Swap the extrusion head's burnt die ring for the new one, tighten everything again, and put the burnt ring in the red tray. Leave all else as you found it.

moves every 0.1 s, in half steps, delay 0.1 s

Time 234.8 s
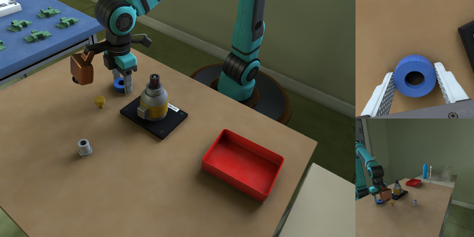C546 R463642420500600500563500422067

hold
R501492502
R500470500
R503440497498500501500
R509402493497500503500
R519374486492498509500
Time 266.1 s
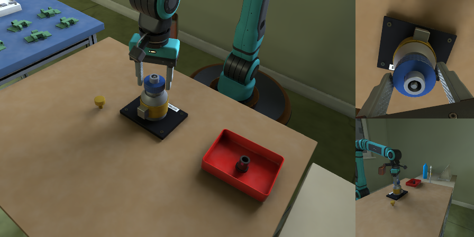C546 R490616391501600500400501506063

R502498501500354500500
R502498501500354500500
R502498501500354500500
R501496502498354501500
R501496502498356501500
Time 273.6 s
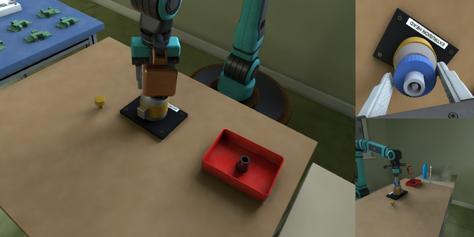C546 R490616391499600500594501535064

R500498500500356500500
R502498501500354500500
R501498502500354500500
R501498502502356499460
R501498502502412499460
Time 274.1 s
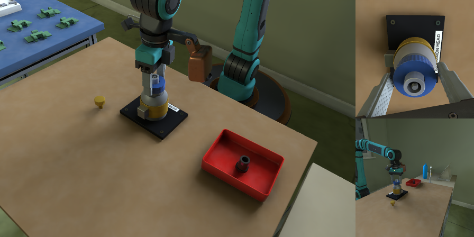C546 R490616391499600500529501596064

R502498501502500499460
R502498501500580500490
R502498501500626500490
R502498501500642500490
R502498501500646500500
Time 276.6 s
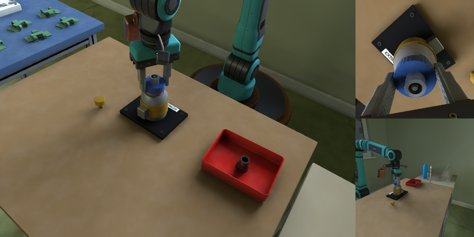C546 R490617391500600500407500463055

R499498502501632502500
R501498502501592502500
hold
hold
hold
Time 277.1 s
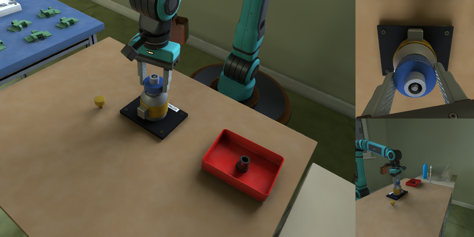C546 R490617391500600500409500540055

hold
R501498504501456502514
R501498502501410502509
R501498502501372502500
R501498502500358500500
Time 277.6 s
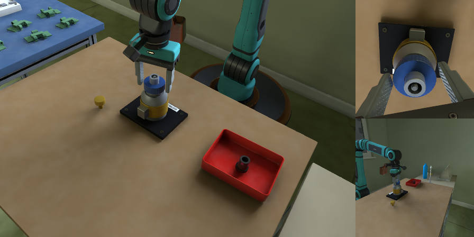C546 R490617391500600500403500525064

R501498502500356500500
R501498502500356500500
R501498502501356502500
R502498501501354502500
R502498501500354500500
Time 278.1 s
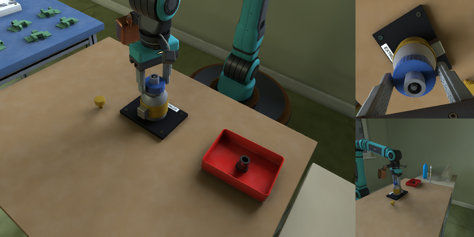C546 R490617391500600500427500432064

R502496501500354500500
R501496502500356500500
R501496502500356500500
R501496502500356500500
R501498502500354500500
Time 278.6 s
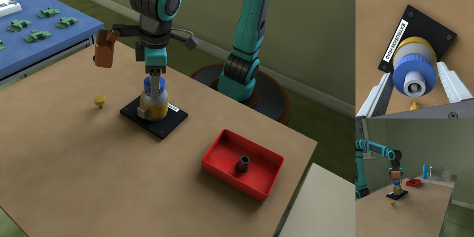C546 R490617391500600501520501402064

R501498502499354498500
R501498502499354498500
R501498502499356498500
R501498502499356498500
R502498501500356500500
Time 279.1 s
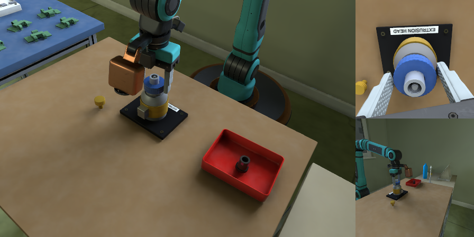C546 R490617391500600501594501465064

R502498501500354500500
R502498501500354500500
R501498502499354498500
R501498502499356498500
R499498502499356498500
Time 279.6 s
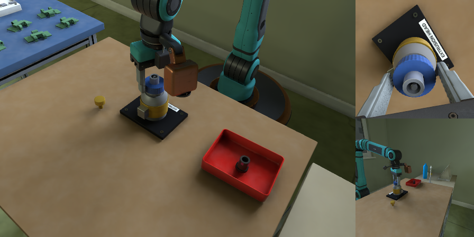C546 R490617391499600500579501562064

R501498502500356500500
R500498500502356499460
R502498499502410499460
R502498499502498499460
R501498502500580500490
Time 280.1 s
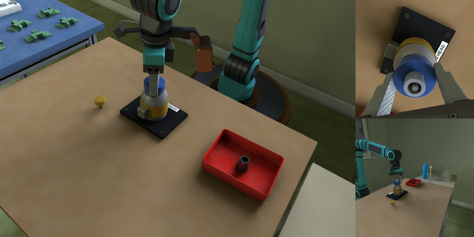C546 R490617391500600500492500600055

R501498502500626500490
R501498502500642500490
R501498502500644500500
R501498502500644500500
R501498502500644500500
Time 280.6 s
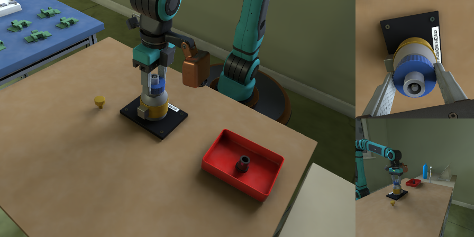C546 R490617391500600500570500572055

R501498502500646500500
R501498502500646500500
R500498500500646500500
R500498500500646500500
R500498500500646500500
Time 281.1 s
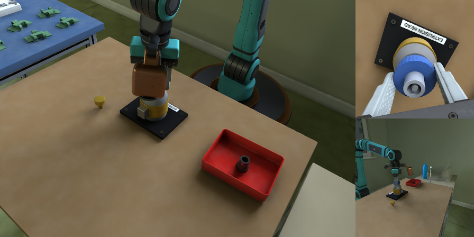C546 R490617391500600500599500488055

R500498500500644500500
R500498500500644500500
R500498500498644501500
R500498500499646502500
R500498500501646502500
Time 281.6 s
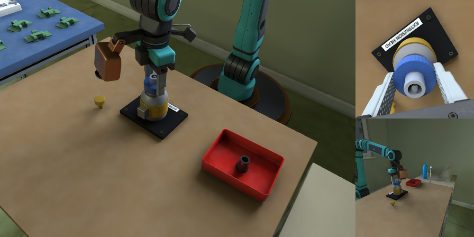C546 R490617391500600500533500406055

R499498502501646502500
R499498502500646500500
R499498502501646502500
R499498502501644502500
R499498502501644502500
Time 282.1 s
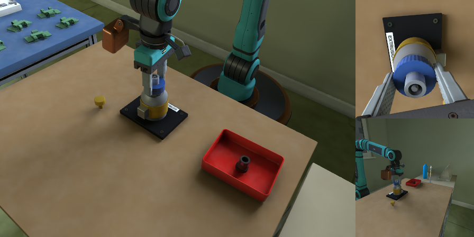C546 R490617391500600500445500417055

R499498502500644500500
R499498502500646500500
R499498502500646500500
R499498502501632502500
R501498502501592502500
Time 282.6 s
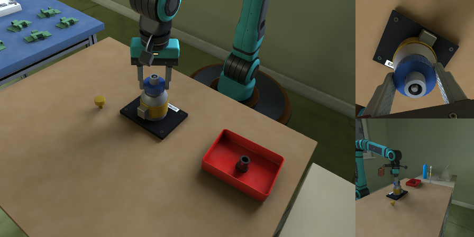C546 R490617391500600500400500503055

hold
hold
hold
hold
R499498502501454502514
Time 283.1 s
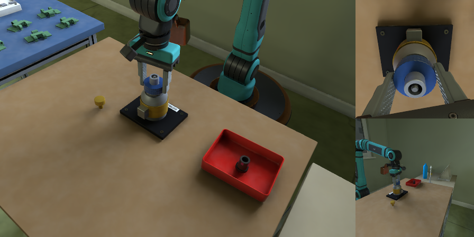C546 R490617391500600500409500542055

R501498502501410502509
R501498502500372500500
R502496501500360500500
R501496502500356500500
R501498502500354500500
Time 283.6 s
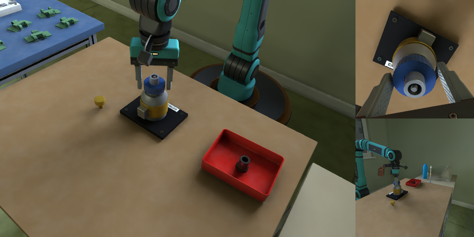C546 R490617391500600500401500486064

R501498502501354502500
R501498502500354500500
R502498501498356501500
R502498501500356500500
R502498501498356501500
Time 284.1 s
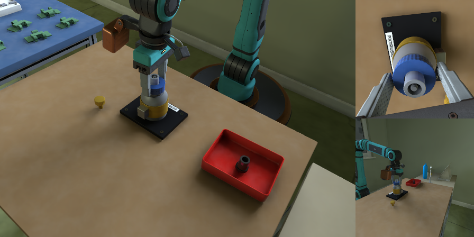C546 R490617391500600501460501408064

R501496502500354500500
R501496502500354500500
R501496502500354500500
R501498502500356500500
R501498502500356500500
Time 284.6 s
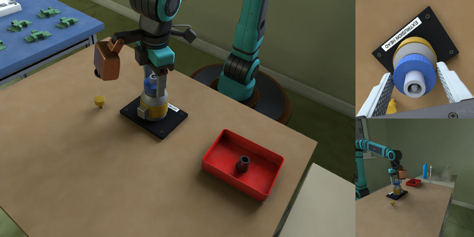C546 R490617391500600501557501418064

R501498502500356500500
R502498501499354498500
R501498502499354498500
R501498502499354498500
R501498502500356500500
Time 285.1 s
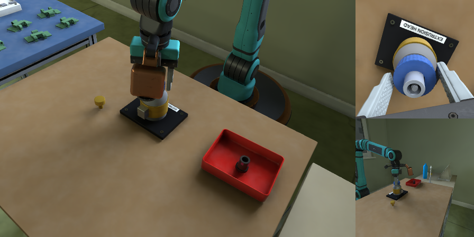C546 R490617391499600501600501506064

R502498501500356500500
R502498501500356500500
R501498502502354499500
R501498502502354499500
R501496502502356499460
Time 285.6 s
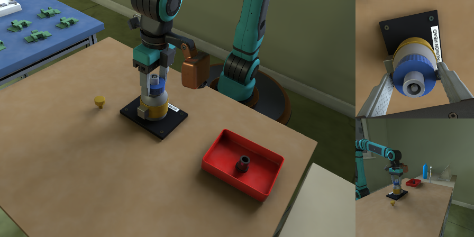C546 R490617391499600500539500592064

R500496500500412500460
R500496500500500500460
R501498502500580500490
R501498502500626500490
R501496502500642500490
